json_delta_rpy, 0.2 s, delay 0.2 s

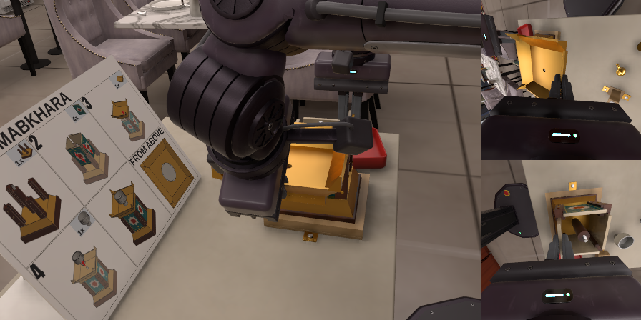R 373 72 926, 1 0 -100, 100 4 1, 6. L 417 358 997, 2 -62 -79, -2 78 -62, 2. Camera 297 763 1296, 31 -79 -53, -94 -32 -8

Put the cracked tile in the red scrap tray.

{"right": {"position": {"x": 0.0, "y": 0.0, "z": 4.2}, "grip": 0.00}, "left": {"grip": 0.00}}
